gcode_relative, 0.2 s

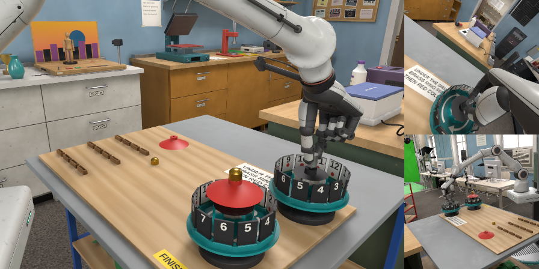R 810 79 165, -2 0 -100, 91 42 -2, 8, tips 21 46 176, 22 86 177, 10 64 89, -15 60 80, -31 59 72. Base. Camera 335 -515 465, 29 89 -34, 95 -31 2

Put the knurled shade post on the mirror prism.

G91 G1 X0.0 Y0.0 Z0.0 A0.0 B0.0 C0.0 S9.0
M100 (thumb) -1.2 -12.3 1.8
M100 (index) -1.3 12.9 2.6
M100 (middle) 0.1 0.3 2.8
M100 (ring) 0.3 -1.4 3.1
M100 (little) -0.7 -1.0 2.2
